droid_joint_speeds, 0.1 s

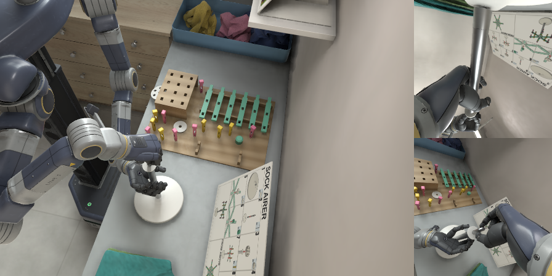R joints 77 78 -63 120 93 -83 1, 388 -226 1115, -1 0 -100, 76 65 -1, 6, tips 16 31 124, 16 60 125, 7 44 74, -10 41 65, -22 40 59. L joints -56 22 -22 48 -128 -63 10, 415 -218 981, 74 13 66, -30 94 15, 29, tips 15 -25 124, 21 -69 125, 4 -69 125, -13 -69 122, -27 -72 109. Torso joints 627. Base. Camera 623 -575 1893, -10 50 -86, 97 25 3

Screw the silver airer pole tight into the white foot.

[0.00, 0.00, 0.00, 0.00, 0.00, 0.00, 0.00, 0.93, -0.045, 0.018, 0.000, 0.043, -0.015, 0.000, 0.000, 0.000, 0.000, 0.000, 0.000, 0.000, 0.000, 0.000, 0.000, 0.00, 0.00, 0.00, 0.00, 0.00, 0.00, 0.00, 0.69, 0.000, 0.000, 0.000, 0.000, 0.000, 0.000, 0.000, 0.000, 0.000, 0.000, 0.000, 0.000, 0.000, 0.000, 0.000, 0.000, 0.000, 0.000, 0.00]
